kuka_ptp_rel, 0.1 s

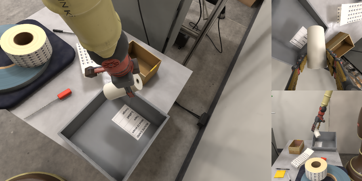R joints 7 43 38 80 38 -1 1, 685 -86 682, 34 -5 -94, 68 70 21, 61. Torso joints 228. Camera 407 -223 1200, 45 18 -87, 55 -83 11

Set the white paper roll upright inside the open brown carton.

PTP_REL {A1 -1.32, A2 0.32, A3 0.55, A4 -1.24, A5 -1.20, A6 -3.22, A7 0.04}
GRIP(48.3)
